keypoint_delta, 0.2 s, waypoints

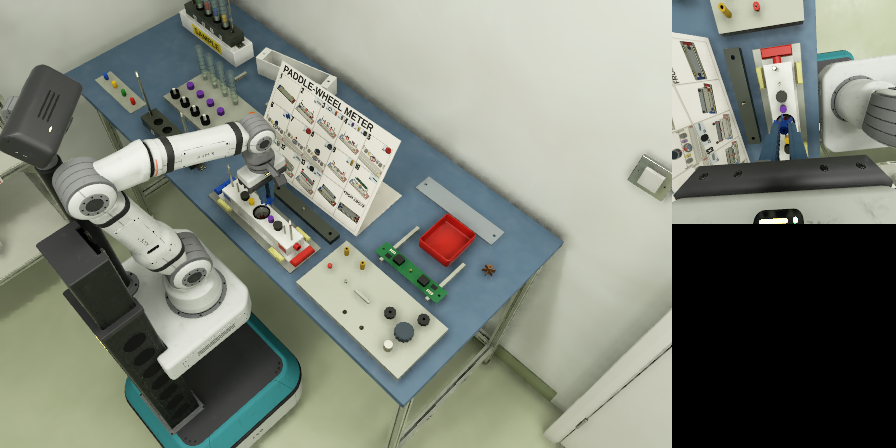R -172 1213 911, 1 100 0, -75 1 -66, 11. Base. Camera 1356, 0 83 56, 100 0 0

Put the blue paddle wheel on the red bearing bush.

R480535524496500496501500504 B500500500
